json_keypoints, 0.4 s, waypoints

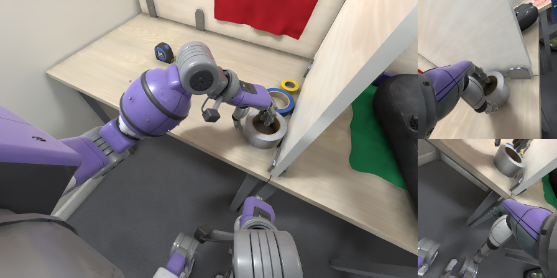R 248 -18 -28, -23 0 -97, 97 0 -23, 96, tips 15 -12 123, 21 106 124, 4 106 125, -13 107 122. L 474 62 71, 11 -13 -98, -63 76 -17, 57, tips 15 -10 125, 23 -84 125, 4 -80 125, -12 -80 122. Camera 175 33 434, 46 25 -85, 48 -88 0
{"right": {"points": [275.9, -18.4, 88.4, 191.8, -18.5, -15.0, 304.7, -18.3, -41.8], "thumb": [15.0, -12.0, 123.1], "index": [21.1, 105.7, 124.2], "middle": [3.9, 106.2, 125.3], "ring": [-12.5, 106.7, 121.6]}, "left": {"points": [460.3, 77.9, 189.0, 449.9, 90.9, 64.1, 498.0, 32.9, 77.5], "thumb": [15.1, -10.4, 124.6], "index": [22.7, -83.7, 125.5], "middle": [4.3, -80.1, 125.3], "ring": [-12.0, -79.8, 122.0]}}

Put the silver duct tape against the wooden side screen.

{"right": {"points": [275.9, -18.5, 88.4, 191.8, -18.6, -15.0, 304.7, -18.4, -41.8], "ring": [-12.6, 106.7, 121.6]}, "left": {"points": [460.9, 134.9, 247.3, 445.8, 153.2, 121.3, 502.6, 84.6, 137.0], "thumb": [15.2, -3.8, 124.0], "index": [21.2, -89.2, 125.2], "middle": [4.3, -89.3, 124.9], "ring": [-11.9, -89.7, 122.1]}}
